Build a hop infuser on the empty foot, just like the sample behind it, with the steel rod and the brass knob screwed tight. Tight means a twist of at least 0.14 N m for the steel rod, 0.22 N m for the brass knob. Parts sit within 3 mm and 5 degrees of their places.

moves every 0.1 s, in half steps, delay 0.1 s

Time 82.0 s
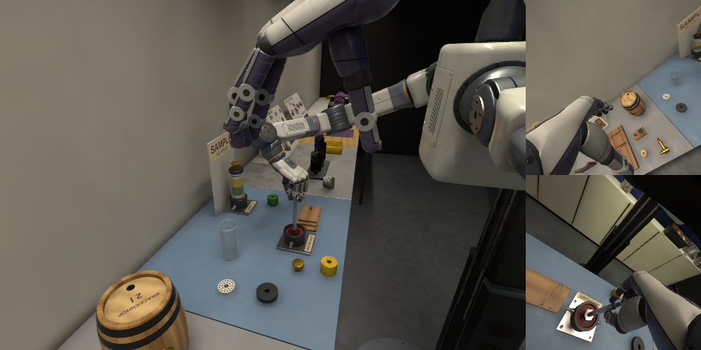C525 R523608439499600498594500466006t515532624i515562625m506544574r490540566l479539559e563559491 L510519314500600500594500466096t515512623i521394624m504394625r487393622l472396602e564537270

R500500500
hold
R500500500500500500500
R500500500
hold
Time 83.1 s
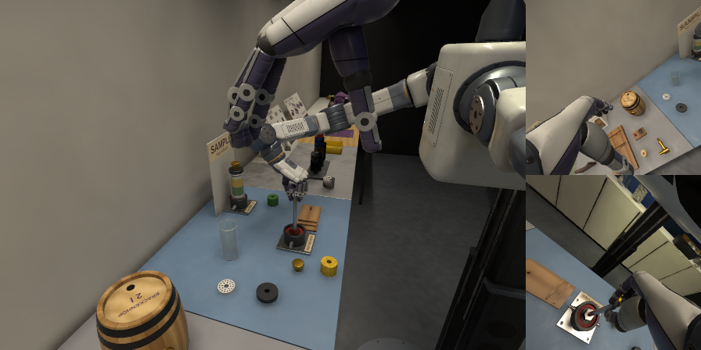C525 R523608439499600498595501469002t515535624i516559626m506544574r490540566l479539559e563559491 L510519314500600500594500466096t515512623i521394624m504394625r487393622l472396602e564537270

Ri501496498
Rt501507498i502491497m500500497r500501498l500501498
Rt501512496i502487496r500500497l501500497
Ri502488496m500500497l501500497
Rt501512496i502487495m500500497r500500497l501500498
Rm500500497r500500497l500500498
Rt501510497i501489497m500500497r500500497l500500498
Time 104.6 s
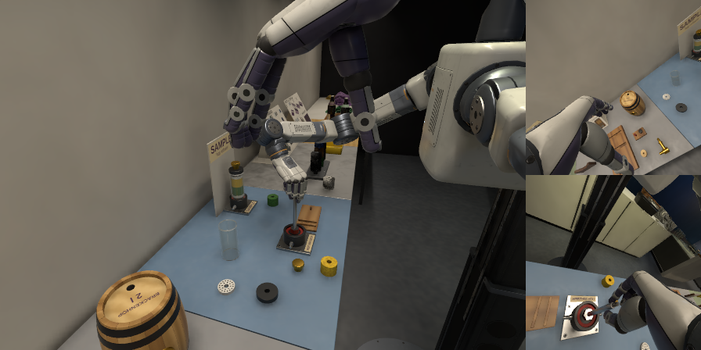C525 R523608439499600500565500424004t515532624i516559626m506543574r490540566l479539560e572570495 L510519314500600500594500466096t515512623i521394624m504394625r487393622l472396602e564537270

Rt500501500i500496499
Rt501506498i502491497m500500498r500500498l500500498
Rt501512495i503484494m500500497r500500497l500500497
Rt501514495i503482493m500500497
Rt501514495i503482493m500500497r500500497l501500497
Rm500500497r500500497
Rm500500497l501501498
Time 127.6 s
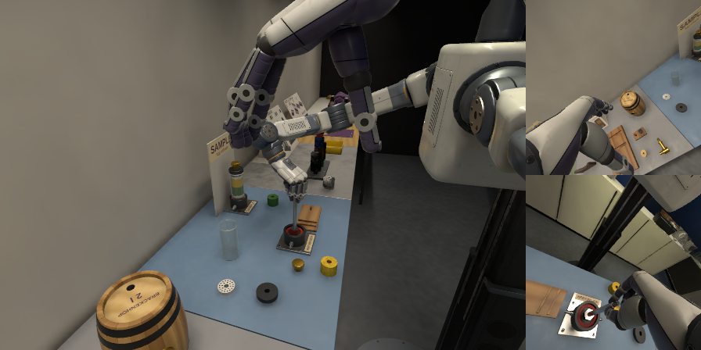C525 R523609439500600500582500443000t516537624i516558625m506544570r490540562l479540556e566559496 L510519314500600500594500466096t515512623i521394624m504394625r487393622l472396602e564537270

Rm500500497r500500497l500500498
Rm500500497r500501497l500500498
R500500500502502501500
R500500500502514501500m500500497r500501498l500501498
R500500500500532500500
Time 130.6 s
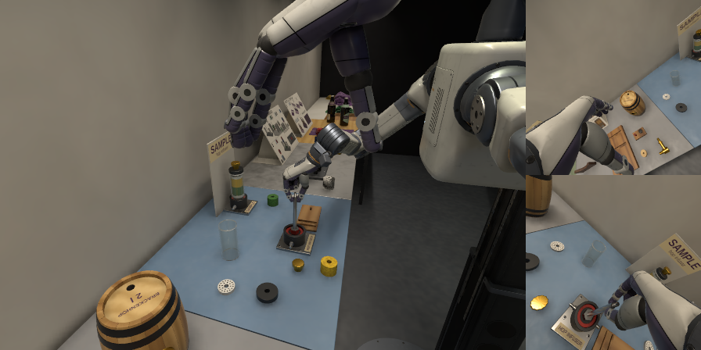C525 R522609439500600501402500522000t515536624i516557625m507545563r490543556l478542551e592585499 L511519314500600500594500466096t515512623i521394624m504394625r487393622l472396602e564537270

Rt500499500i500501500
R500500500t500497500i499503500
Rt500496500i499505500
Rt500490500i499511500m500498503r500498504l501498503
Ri499509500m500499503l500499503
Rt501495500i500505500m500499508r500498507l500499504
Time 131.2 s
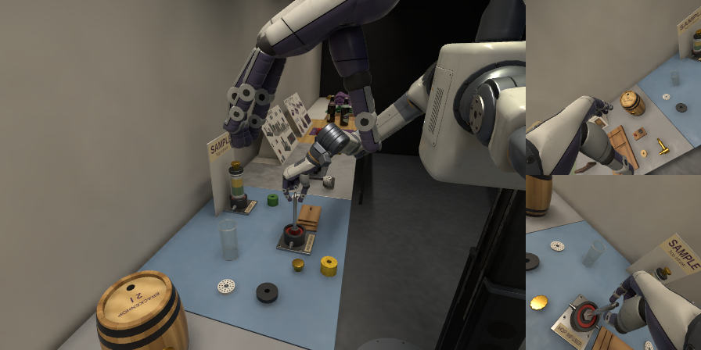C525 R522609439500600501402500522014t514526625i515567625m507544565r490541559l478541553e592585499 L510519314500600500594500466096t515512623i521394624m504394625r487393622l472396602e564537270

Ri500501500m500500505r500500504l500499502
Rr500500504l501498504
R500500500500498500500m499500502
R500502500500482500500r500500502
R498502499500460500500m500500502r500500502l500500502e509476539
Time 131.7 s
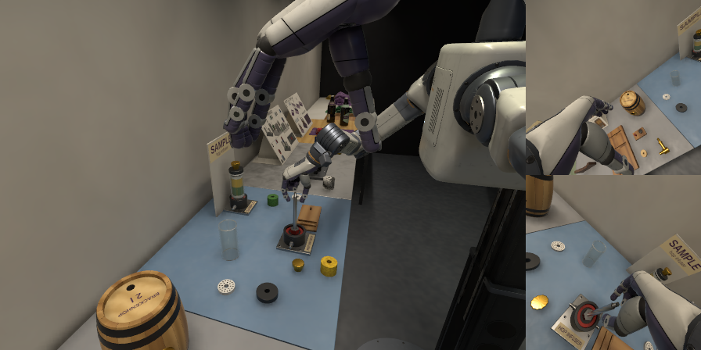C525 R522609439501600501401500517016t515525625i515568625m506543571r490541564l479539558e593584500 L510519314500600500594500466096t515512623i521394624m504394625r487393622l472396602e564537270

R500500500498434499500m500500502
R502498501498414499500m500500502r500499501
R500498503500404500500m500500502
R500500500499404502500
R500500500497404500500
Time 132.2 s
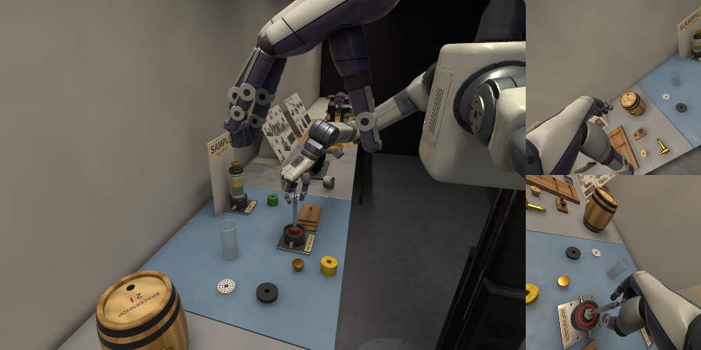C525 R523609439500600502415501448016t515525625i515568625m506543573r490540566l479539559e595572514 L511519314500600500594500466096t515512623i521394624m504394625r487393622l472396602e564537270

R500500500498402499500
R499498502498402499500
R498500499497402500500
R498500499497402500500
R498500499498402499500
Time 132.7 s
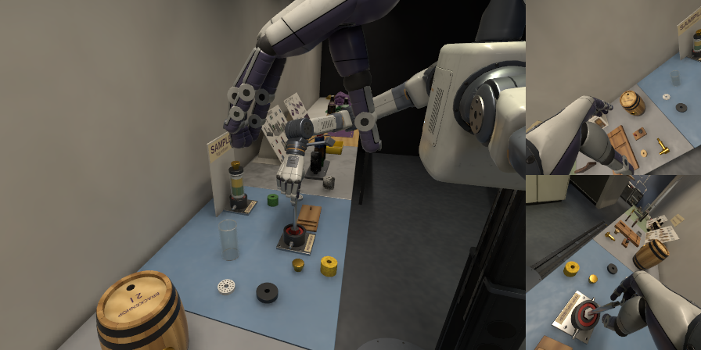C525 R523609439499600501484501401016t515525625i515568625m506543574r490540566l479539559e586563515 L510519314500600500594500466096t515512623i521394624m504394625r487393622l472396602e564537270

R498498499498402499500
R498500499500404500500
R498500499500402500500
R500500500501406498500
R500498500501422498500
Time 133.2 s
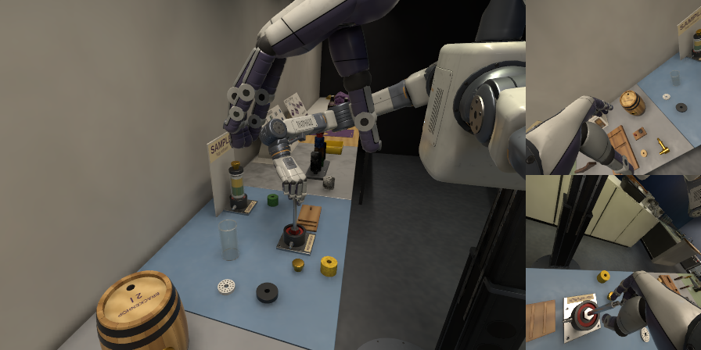C525 R522609439499600499564500423016t515525625i515568625m506543574r490540566l479539559e570560501 L510519314500600500594500466096t515512623i521394624m504394625r487393622l472396602e564537270

R500498500503442500500
R502500501503468500500
hold
hold
R500500500t500506500i500496500
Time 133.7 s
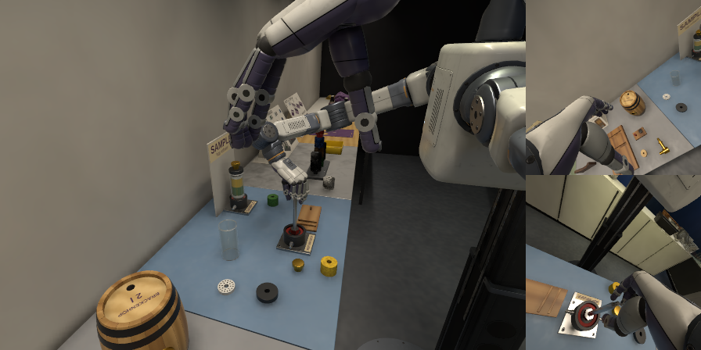C525 R523609439499600500583501444016t515525625i515568625m506543574r490540566l479539559e565558496 L510519314500600500594500466096t515512623i521394624m504394625r487393622l472396602e564537270

hold
Ri500496500
Rt499505500i500495500
Rt499505500
Rt500505500i501495500
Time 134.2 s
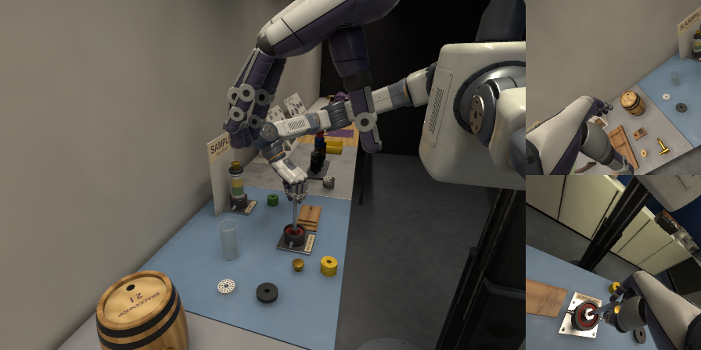C525 R522609439499600500582501443004t515533625i515562625m506543574r490540566l479539559e565558496 L510519314500600500594500466096t515512623i521394624m504394625r487393622l472396602e564537270

Rt500505500i500495500
Rt500505500i500495500
Rt501505498i501495498
Rt502514494i503486494m500500498r500500498l500501498
Rt503523490i504478490m500500497r500500497l501500497
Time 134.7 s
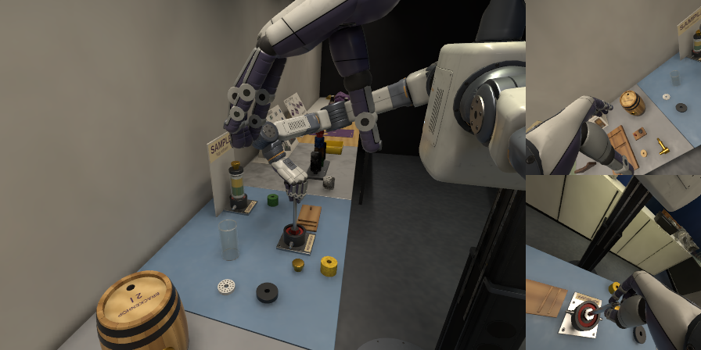C525 R522609439499600500582501443000t515537624i516559625m506543573r490540566l479539559e565558496 L510519314500600500594500466096t515512623i521394624m504394625r487393622l472396602e564537270

Rt503525489i504477489m500500497l501501497
Rm500500497r500500497l501501497
Rm500500497r500500497
Rm500500497l500500498
Rm500500497r500500497l500500498
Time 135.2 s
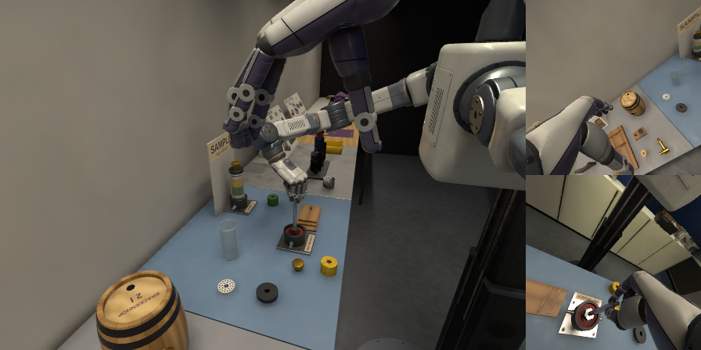C525 R522609439499600500582501443000t515538624i517558625m507543568r491540561l479540554e565558496 L510519314500600500594500466096t515512623i521394624m504394625r487393622l472396602e564537270

hold
Rm500500497r500501497l500500498
R500498500500508500500
R500498500500522500500
R500500500500542500500m500501498r499501499l500501499e524506531
R500500500499562502500
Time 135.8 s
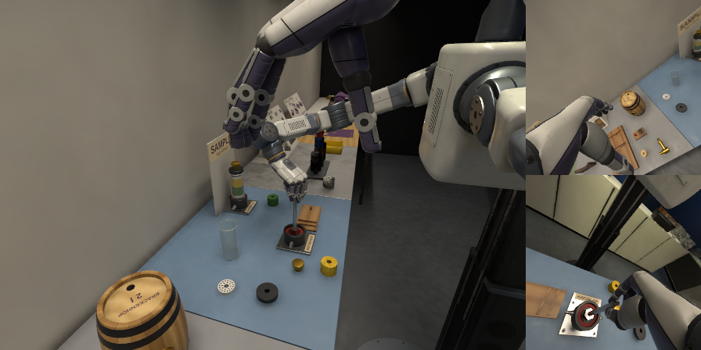C525 R522609439499600501576501435000t515538624i517558625m507543565r491541557l479540552e567559499 L510519314500600500594500466096t515512623i521394624m504394625r487393622l472396602e564537270

R500500500499574502500
R500500500499578502500t505524490i503478490m500501499r500501499l500501499
R500500500500578500500
R500502500500578500500
R498502499500576500500t507524490r500501499e551506538
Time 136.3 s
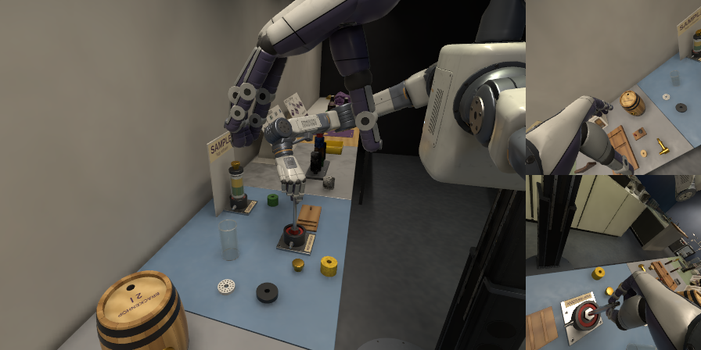C525 R523609439499600501521501402000t512538624i517558625m507545563r490542556l478542551e580563511 L511519314500600500594500466096t515512623i521394624m504394625r487393622l472396602e564537270

R497502500499576502500
R497502500499576502500
R499500502500578500500
R499500502500578500500
R497502500500578500500
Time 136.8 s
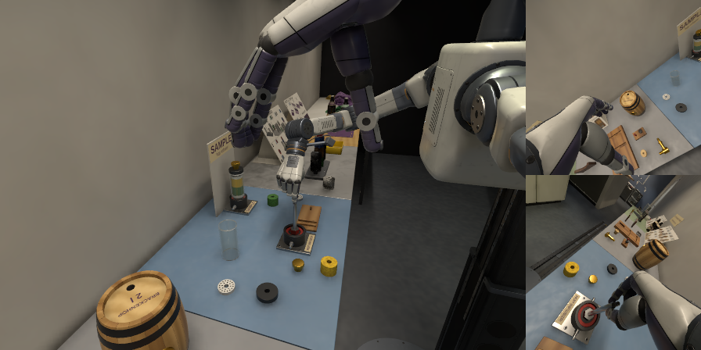C525 R523609439500600501454501411000t513538624i517558625m507545563r490543556l478542551e591565517 L511519314500600500594500466096t515512623i521394624m504394625r487393622l472396602e564537270

R497500500500578500500t507524490
R499500502500578500500
R497500500500578500500
R497500500500578500500
R497500500502578501500
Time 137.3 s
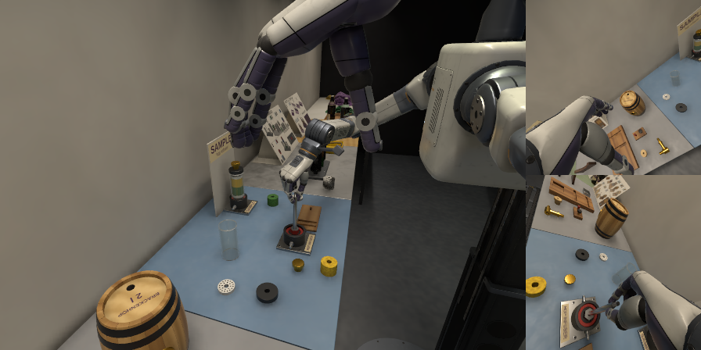C525 R523609439501600501408501461000t514537624i517557625m507545563r490543556l478542551e594574513 L511519314500600500594500466096t515512623i521394624m504394625r487393622l472396602e564537270

R497502500502578501500t508525489
R497500500502568501500
R497500500500554500500
R497500500501536498500e482512472
hold
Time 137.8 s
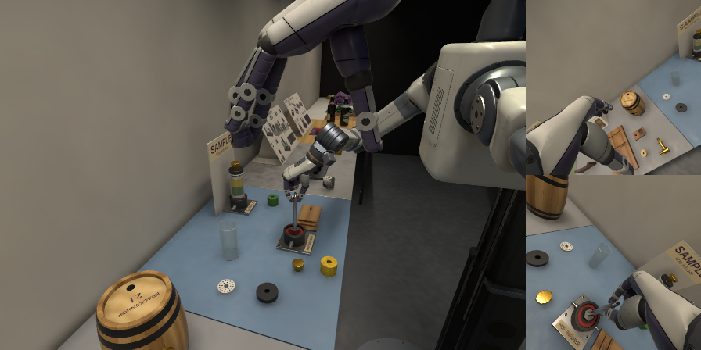C525 R523609439500600499402500518000t514537624i517557625m507545563r490543556l478542551e591582501 L511519314500600500594500466096t515512623i521394624m504394625r487393622l472396602e564537270

hold
Ri503479491
hold
R497500500500500500500t505519492i501484493
Rt501507498i497493497
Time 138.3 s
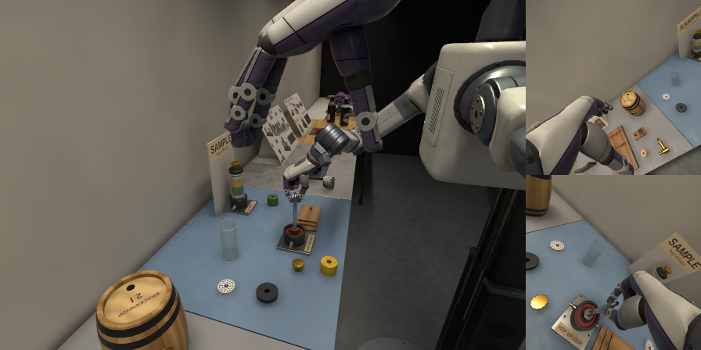C525 R523609439501600500403501522000t516537624i522557625m507545563r490543556l478542551e591582501 L511519314500600500594500466096t515512623i521394624m504394625r487393622l472396602e564537270

Rt499499500i496501500
Rt500497500i499504500
Rt501496500i499506500
Rt501490499i498511500m500499505r500498504l500498504
Rt501490500i498507501m500498507r500499503l500499503
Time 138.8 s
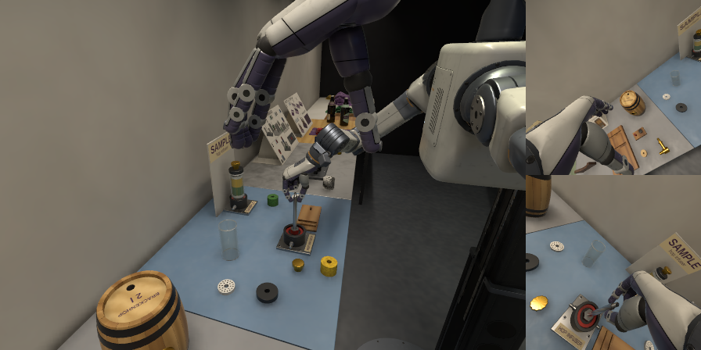C525 R522609439501600500403500522006t514532624i517562625m507545563r490543556l478542551e591582501 L510519314500600500594500466096t515512623i521394624m504394625r487393622l472396602e564537270

Rt501494500m500498507r500498507l501498506
R501500498500496500500t500499500i499501500m500500506r500499504l500499503
R501500498500480500500t500501500m500500502l500500503
R500500500500460500500m500500502r500500502l500500502
R500502500500434500500m500500502r500500502
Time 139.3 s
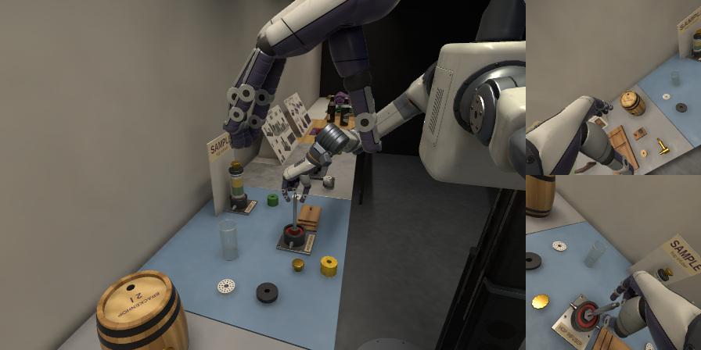C525 R522609439501600500401501513016t515525624i515568625m507543572r490540562l478540557e592580504 L510519314500600500594500466096t515512623i521394624m504394625r487393622l472396602e564537270

R502502501500414500500r500500502
R500500503500406500500m499501502r500500502l500500501
R499498502498402499500r500500502
R500498500498402499500l501499501
R500500500497402500500
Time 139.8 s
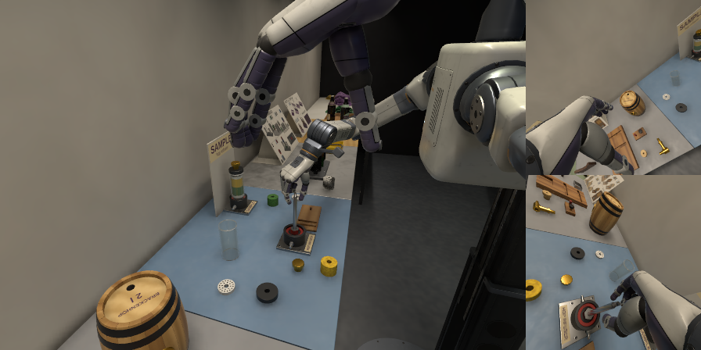C525 R523609439501600502420502440016t515525624i515569625m506544574r490540566l478540559e593568517 L511519314500600500594500466096t515512623i521394624m504394625r487393622l472396602e564537270

R499500502497404500500
R499500502497404500500
R497500500498402499500
R498500499498402499500
R498500499498404499500
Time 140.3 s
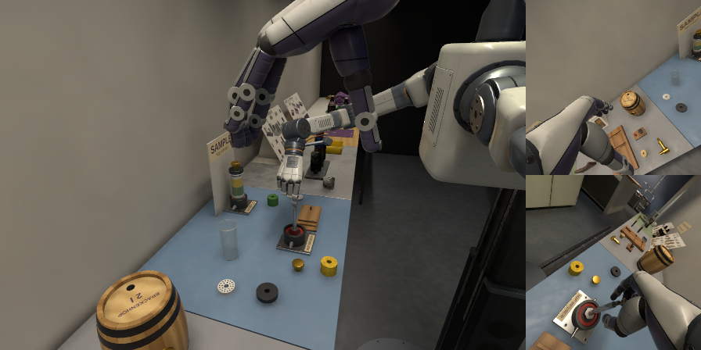C525 R522609439499600501493501400016t515525624i515569625m506544574r490540566l479539559e582561513 L511519314500600500594500466096t515512623i521394624m504394625r487393622l472396602e564537270

R500500500500404500500
R500500500500402500500
R500500500500404500500
R500500500501422498500
R499500502503444500500e461480462
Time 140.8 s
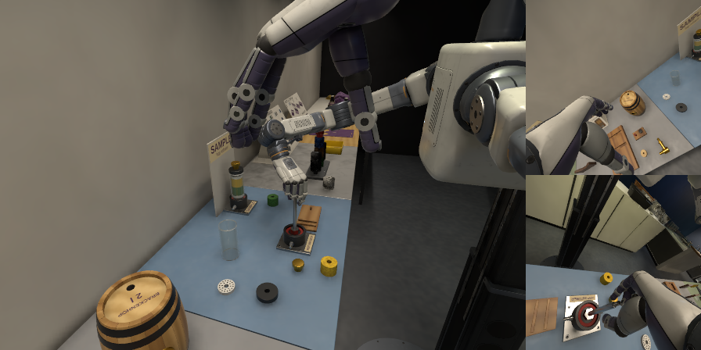C525 R522609439499600499570500428016t515525624i515569625m506544574r490540566l479539559e568558499 L510519314500600500594500466096t515512623i521394624m504394625r487393622l472396602e564537270

R499502502503468500500
hold
hold
R500500500500500500500t500505500i500496500
R500500500
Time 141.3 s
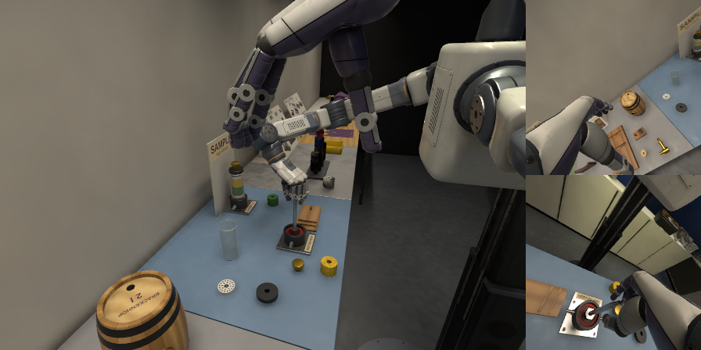C525 R522609439499600500582501443016t515525624i515569625m506544574r490540566l479539559e565556497 L510519314500600500594500466096t515512623i521394624m504394625r487393622l472396602e564537270

Ri500496500
Rt500504500i500496500
Ri500496500
Rt500503500i500495500
Rt500504500i500495500
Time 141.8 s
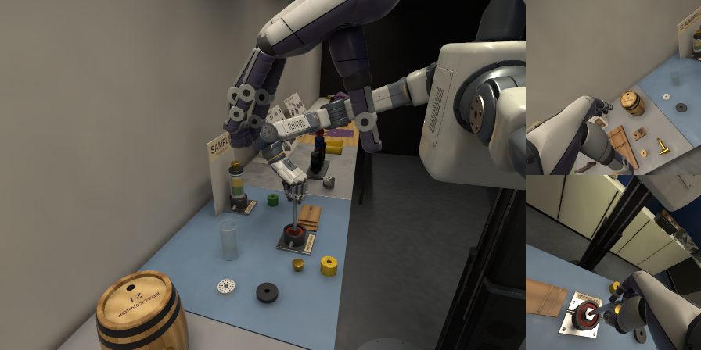C525 R522609439499600500582501443006t515532624i515562625m506544574r490540566l479539559e565556497 L510519314500600500594500466096t515512623i521394624m504394625r487393622l472396602e564537270

Rt500504500i501495500
Rt500504500i500500499
Rt500504500i500501499
Rt500503499i501494499
Rt501512496i502484496m500499497r500500498l500501498
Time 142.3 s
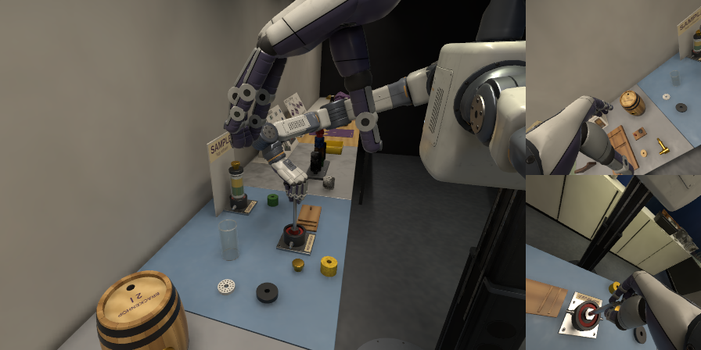C525 R522609439499600500582501443001t515536625i516561625m506544574r490540566l479539559e565556497 L510519314500600500594500466096t515512623i521394624m504394625r487393622l472396602e564537270

Rt501516494i503479493m500500497r500500497l500500497
Rt502517493i504479491m500500497
Rt502520492i504478491m500500497r500500497l501500497
Rm500500497r500500497
R500500503500508500500t503523490i501475488m501500497l501501498
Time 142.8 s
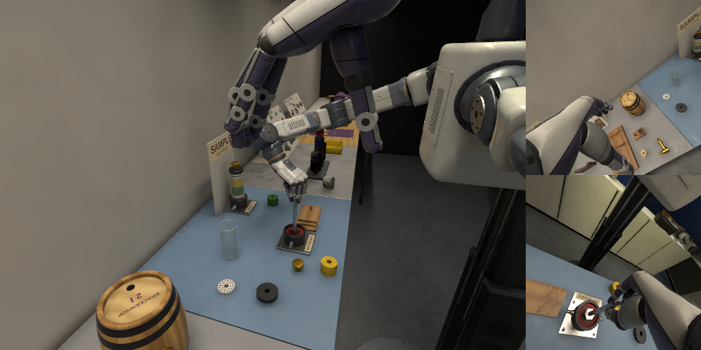C525 R522609439499600500582501443000t515538624i520558626m506544570r490540562l479539556e565556497 L510519314500600500594500466096t515512623i521394624m504394625r487393622l472396602e564537270

R500500503500522500500t504523490m501500497r500500497l500500498
R499500502500542500500t505523490m500500497l500500498
R497500500500562500500t506516494i501482493m500500497r500501497l500500498
R497500497500574500500t506518493i501480491m500500497l500501498
R496500499499578502500t508520492i502478490m500500497e549510550
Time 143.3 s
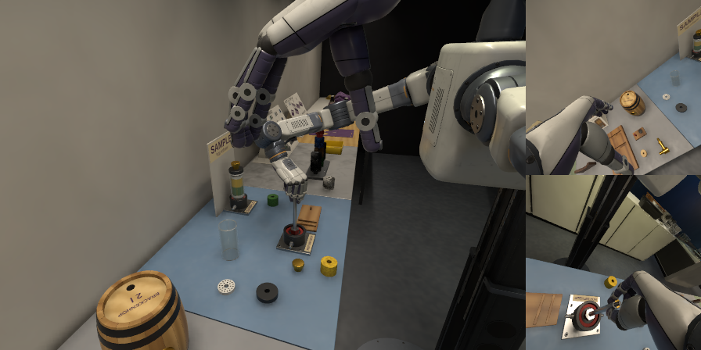C525 R523609439500600501559501419000t513538624i518558626m506544565r491541558l479540552e572559504 L511519314500600500594500466096t515512623i521394624m504394625r487393622l472396602e564537270

R496500499499578502500t507523490i503476489m500501498r499501498l500501499
R497500500500578503500i505476489
R497498500500578500500r499501499l500501500
R497498500499578502500r500502499l500501500
R497498500499578502500
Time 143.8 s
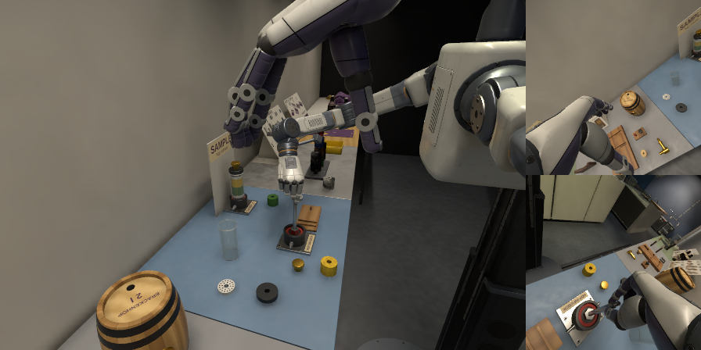C525 R523609439500600501494501400000t517537624i516558625m507545563r490542556l478541551e585561515 L511519314500600500594500466096t515512623i521394624m504394625r487393622l472396602e564537270

R498498499499578502500
R498498499500578500500
R498498499500578500500
R500498500500578500500t501523490
R500500500500578500500
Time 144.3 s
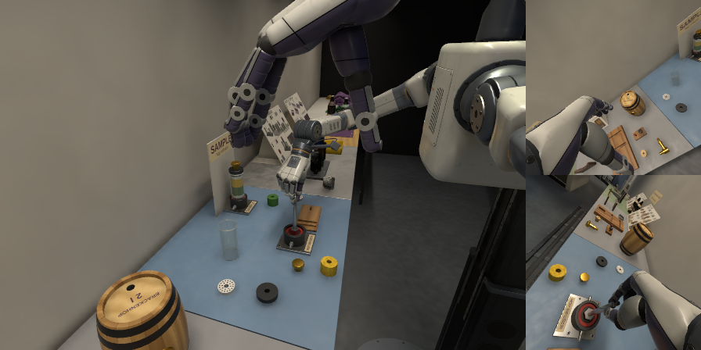C525 R522609439500600501432501427000t518537624i516557625m507545563r490543556l478542551e593565518 L510519314500600500594500466096t515512623i521394624m504394625r487393622l472396602e564537270

R498500499500578500500
R498500499502578501500
R499500502502578501500
R497500500500578500500e481540452
R497500500500572500500
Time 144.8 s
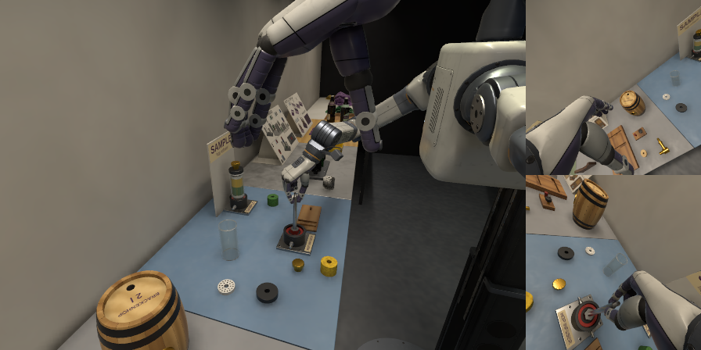C525 R523609439500600500401500487000t517537624i516557625m507545563r490543556l478542551e593576509 L511519314500600500594500466096t515512623i521394624m504394625r487393622l472396602e564537270

R497500500503556500500
R499500502503536500500
R499500502501516498500
hold
hold
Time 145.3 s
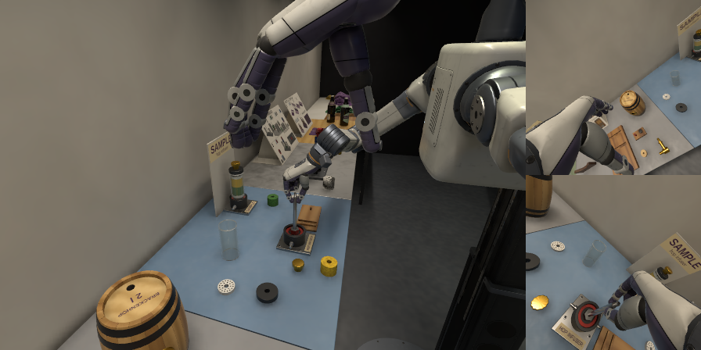C525 R522609439501600500403501522000t516537624i516557625m507545563r490543556l478542551e590581502 L510519314500600500594500466096t515512623i521394624m504394625r487393622l472396602e564537270

Rt501519493i503482493
Rt500506498i501494498
Rt500499500i500501500
Rt500497500i500503500
R500500500t500496500i499505500
Rt499490500i499511500m500498503r500498504l500498504
Ri499508500m500499504r500499503l500499503
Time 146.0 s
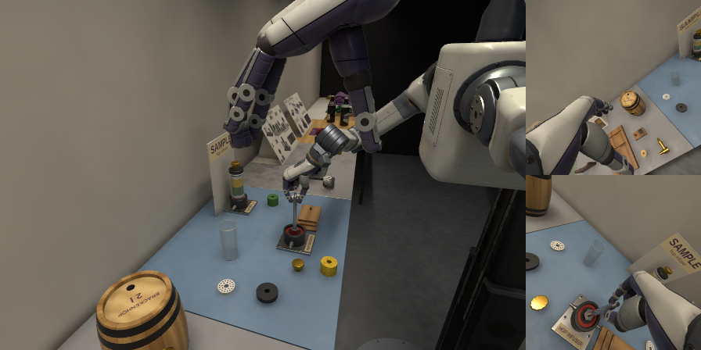C525 R522609439501600500402501522006t516532624i515561625m507545563r490543556l478542551e590580502 L510519314500600500594500466096t515512623i521394624m504394625r487393622l472396602e564537270

Rt499495500m500499508r500498507l501498506
Rr500499504
Rm500500503r500500504l500500503
R500500500500498500500m500500502r500500502l500500502
R500500500500482500500m500500502r500500502l500500502
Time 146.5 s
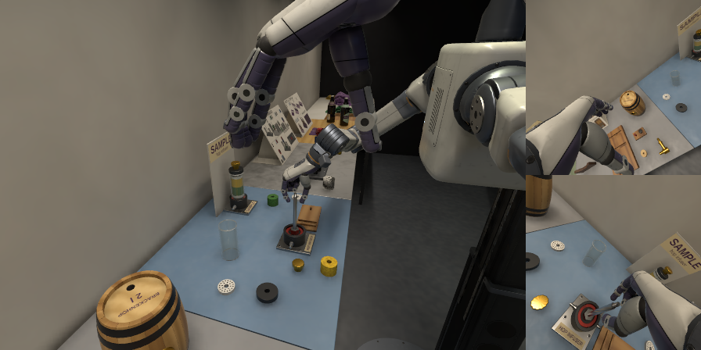C525 R522609439501600500402501522016t515525624i515568625m507543571r490541563l479540558e590580502 L510519314500600500594500466096t515512623i521394624m504394625r487393622l472396602e564537270

R500500500500460500500
R502500501500434500500m500500502r500500502e519462555
R502498501500414500500r500499501
R500498503500406500500
R499500502497404500500
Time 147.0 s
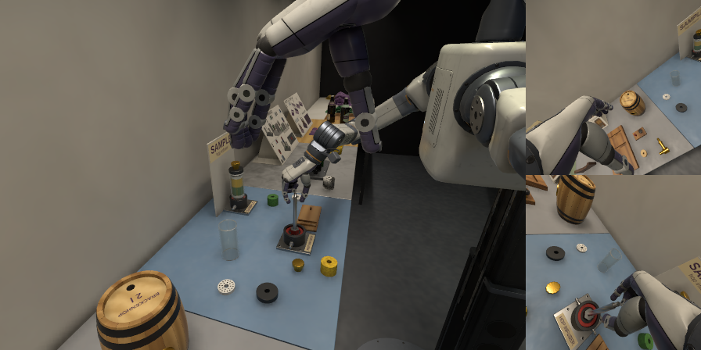C525 R523609439501600502404501471015t515525624i515568625m507543573r490540566l479539559e593571514 L510519314500600500594500466096t515512623i521394624m504394625r487393622l472396602e564537270

R499500502497402500500
R498498499497402500500
R498500499498402499500
R497500497498402499500
R497500500498402499500
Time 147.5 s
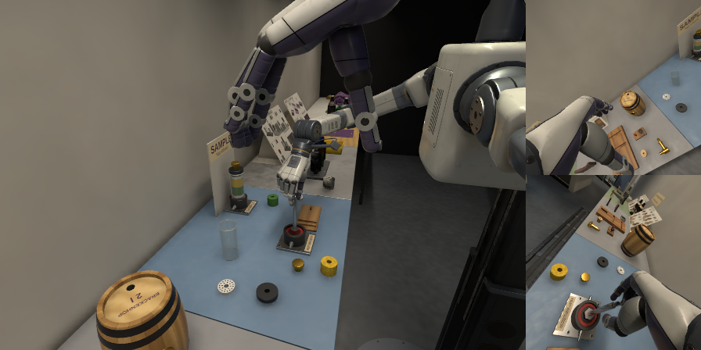C525 R522609439500600502459502409015t515525624i515568625m507543574r490540566l479539559e587560518 L510519314500600500594500466096t515512623i521394624m504394625r487393622l472396602e564537270

R500498500498402499500
R500498500498402499500
R498500499500402500500
R498502499500402500500
R500500500500404500500
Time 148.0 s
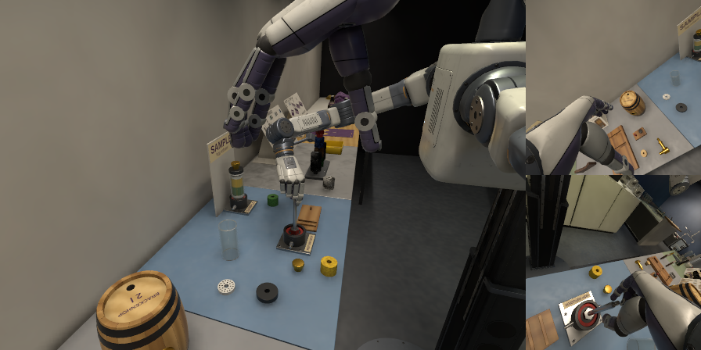C525 R522609439499600500543501410015t515525624i515568625m507543574r490540566l479539559e572558506 L510519314500600500594500466096t515512623i521394624m504394625r487393622l472396602e564537270

R500500500501420498500
R500500500501442498500e463482460
R502502501503468500500
hold
hold
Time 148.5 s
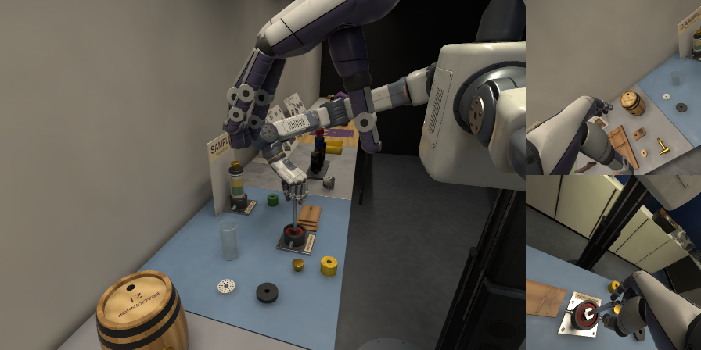C525 R522609439499600500582501443015t515525624i515568625m507543574r490540566l479539559e564555497 L510519314500600500594500466096t515512623i521394624m504394625r487393622l472396602e564537270

Rt500505500i500495500
hold
Rt500505500i500495500
Rt500504500i501494500
Rt500504500i501495500
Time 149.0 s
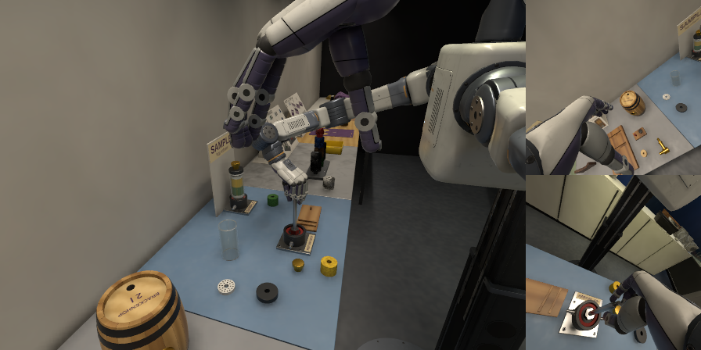C525 R522609439499600500582501443008t515530624i515563626m507543574r490540566l479539559e564555497 L510519314500600500594500466096t515512623i521394624m504394625r487393622l472396602e564537270

Rt500504500i501494500
Rt500504500i500499500
Rt500505500
Rt500505500
Rt500501499i501496499
